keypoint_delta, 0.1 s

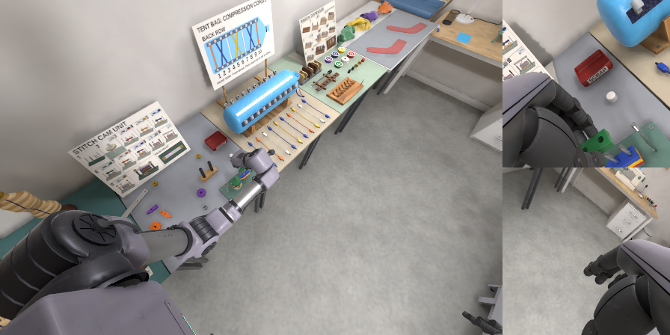R 509 587 -156, 0 100 0, 71 0 71, 96, tips 15 -12 123, 26 105 124, 5 106 125, -16 106 122, -40 102 103. L -32 765 417, 1 100 0, 69 -1 -72, 14, tips 15 -31 124, 22 -59 126, 5 -60 125, -12 -43 55, -28 -40 51. Base. Head 45 62. Camera 916, 0 88 47, 100 0 0

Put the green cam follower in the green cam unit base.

R500500500 L502516506491500511509500491t501489497i499507498m500504499r500500500l500500500 B500500500 E501499
